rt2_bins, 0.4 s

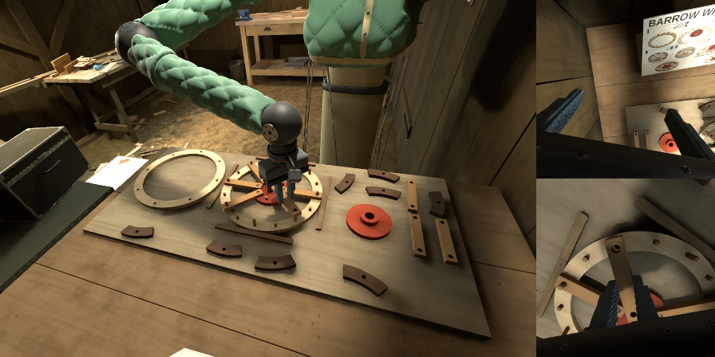R 661 -44 73, 0 0 -100, 78 -63 0, 21. L 947 375 431, 20 2 -98, -24 -97 -7, 110. Camera 1092 141 531, -68 -36 -64, -40 91 -9

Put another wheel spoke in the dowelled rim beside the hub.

0 128 128 122 128 128 128 255 128 128 128 128 128 128 0
